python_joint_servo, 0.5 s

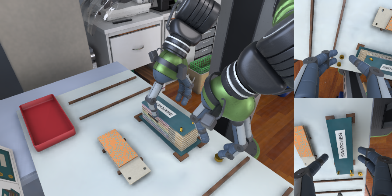R joints -50 16 76 -32 -67 -124, 461 150 104, 0 0 -100, -100 -1 0, 74, tips 0 -46 145, 12 45 146, -12 45 146. L joints 23 5 92 40 -104 85, 479 314 118, 1 0 -100, 18 -98 0, 28, tips 0 23 145, 12 -22 146, -12 -22 146. Torso joints 714. Base. Camera 749 465 446, -46 -66 -60, -81 59 -3
right.servo_j([-0.875, 0.273, 1.330, -0.563, -1.168, -2.162])
right.gripper.move(0.074)
right.move_thumb(0.000, -0.046, 0.145)
right.move_index(0.012, 0.045, 0.146)
right.move_middle(-0.012, 0.045, 0.146)
left.servo_j([0.401, 0.091, 1.608, 0.705, -1.808, 1.479])
left.gripper.move(0.028)
left.move_thumb(0.000, 0.023, 0.145)
left.move_index(0.012, -0.022, 0.146)
left.move_middle(-0.012, -0.022, 0.146)
torso.move(0.714)
base.move(0.000, 0.000, 0.000)

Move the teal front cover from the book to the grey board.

right.servo_j([-0.875, 0.271, 1.457, -0.538, -1.277, -2.234])
right.move_index(0.012, 0.045, 0.147)
left.servo_j([0.401, 0.102, 1.721, 0.729, -1.902, 1.564])
left.move_index(0.012, -0.021, 0.146)
torso.move(0.670)
